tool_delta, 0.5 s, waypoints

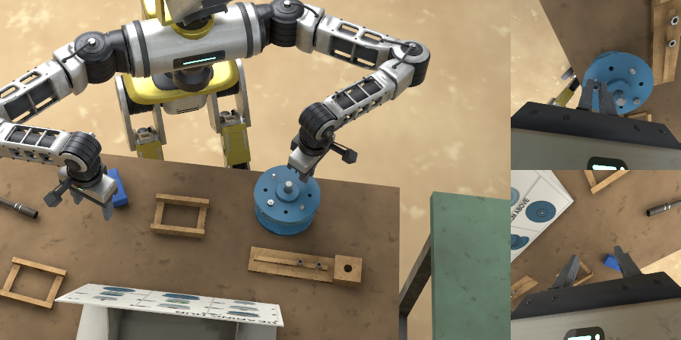R -257 1505 849, 0 100 0, -87 0 49, 65. L 203 1552 973, 0 100 1, -61 1 -79, 12. Base. Camera 2466, 5 84 53, 100 -6 0

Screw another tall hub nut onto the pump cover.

R500500500 L498500504500500500488 B500500500
